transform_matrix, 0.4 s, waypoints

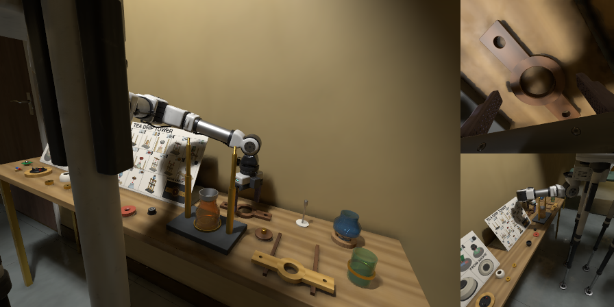R 638 -240 39, 0 0 -100, 85 -53 0, 107. Base. Camera -72 -369 432, 92 26 -28, 29 -96 6
matrix: 0.532 0.847 -0.002 0.638 0.847 -0.532 0.000 -0.240 -0.001 -0.001 -1.000 0.039; gripper: 0.107
base: 0.000 0.000 0.000

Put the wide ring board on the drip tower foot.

matrix: 0.539 0.842 0.000 0.637 0.842 -0.539 0.003 -0.240 0.002 -0.002 -1.000 0.016; gripper: 0.102
